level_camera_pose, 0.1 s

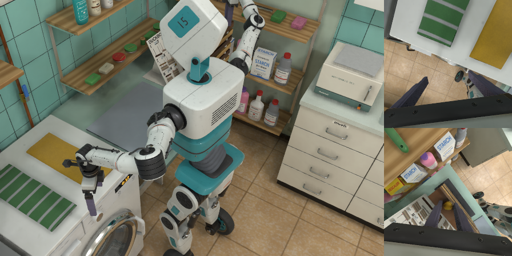R 250 1113 1962, 0 100 0, 22 0 -97, 36. L -318 1307 902, 0 100 -1, -1 1 100, 128. Base. Camera 2254, 3 71 71, 100 -5 0
R563778740500600500522500403036 L420827475500600499499501600128 B500500500

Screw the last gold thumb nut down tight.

R562778740500600500563500422036
